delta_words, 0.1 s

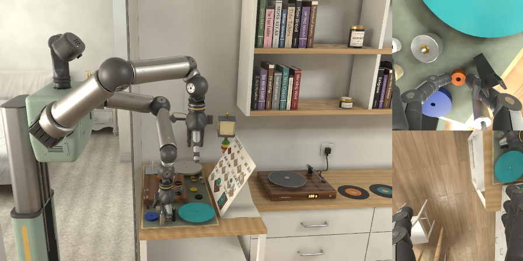R 8 501 1276, 0 100 0, -3 0 100, 126, tips 0 -75 145, 23 74 147, 0 74 147, -23 74 147. L -122 926 1528, -2 100 5, 43 5 -90, 17, tips 0 19 145, 23 -90 139, 0 -15 146, -23 -91 138. Base. Camera 954, 1 32 95, 100 -2 0

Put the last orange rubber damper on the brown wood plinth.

R right 0 tipaway 0 L up 11 near 1 tipaway 0 close 15t500494498i500501501m500508497r500501501 B500500500
